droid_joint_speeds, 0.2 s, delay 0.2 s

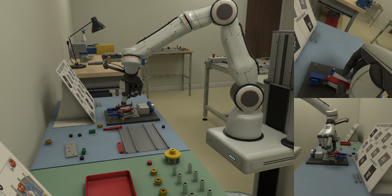R joints 25 13 108 -63 66 96, 516 -351 880, 15 -5 -99, -35 -94 0, 11, tips 24 44 154, 25 90 157, 9 61 104, -14 56 91, -31 56 82. Torso joints 387. Base. Camera 765 870 1264, -28 -92 -28, -96 29 -2

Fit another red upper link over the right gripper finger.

[0.01, 0.00, -0.02, 0.03, 0.06, -0.14, 0.92, 0.000, 0.000, 0.000, 0.000, 0.000, 0.000, 0.002, 0.000, 0.005, 0.000, 0.000, 0.006, 0.002, -0.006, 0.004, 0.000, 0.000, 0.000, 0.00]
